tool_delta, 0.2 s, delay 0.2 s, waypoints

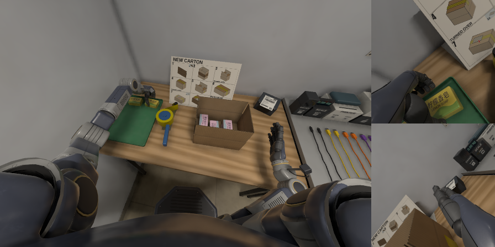R 348 502 284, -64 0 77, 77 0 64, 29, tips 55 104 75, 26 143 96, 5 153 102, -18 145 97, -40 123 85. L -235 608 604, 0 100 0, -26 0 -97, 68, tips 14 -6 125, 21 -89 126, 3 -88 126, -12 -89 121, -27 -89 109. Base. Head 3 56. Camera 1435, 0 83 56, 100 0 0

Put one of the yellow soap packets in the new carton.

R500501500500500500499t500500500i500500501m500500500r500500500l500500499 L498500532500500499501t500501500i500500500m500500500r500500500l500500500 B500500500 E503497
